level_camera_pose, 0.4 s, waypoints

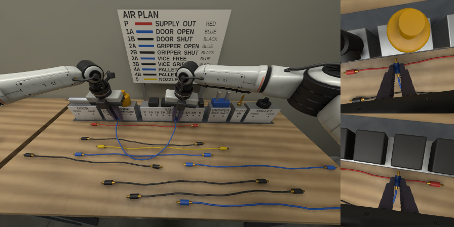R 28 398 412, -12 98 17, 99 12 -2, 14. L -262 397 418, 0 98 17, 100 0 -2, 14. Base. Head 0 41. Camera 455, 0 66 75, 100 0 0
R507599353488598517599512498014 L435599354500598517600500498014 B500500500 E500500

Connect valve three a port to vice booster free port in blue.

R507599357488598516599512498000 L435599358501599516600500497000
